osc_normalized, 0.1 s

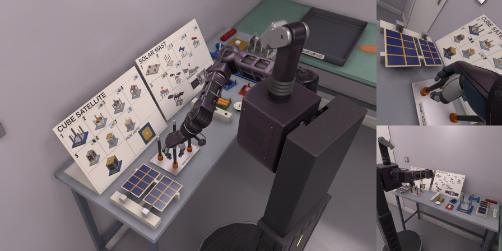R 331 150 77, 0 0 -100, 57 82 0, 25, tips 12 21 105, 20 58 105, 5 59 105, -8 34 53, -18 33 47. Base. Camera -336 673 1099, 52 -46 -71, -66 -75 0

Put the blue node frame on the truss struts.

[0.000, -0.001, 0.076, 0.000, 0.000, 0.000, 0.39, 0.000, 0.000, 0.000, 0.000, 0.000, 0.000, 0.000, 0.000, 0.000, 0.000, -0.003, 0.008, 0.000, 0.000, 0.000, 0.000, 0.000, 0.000]
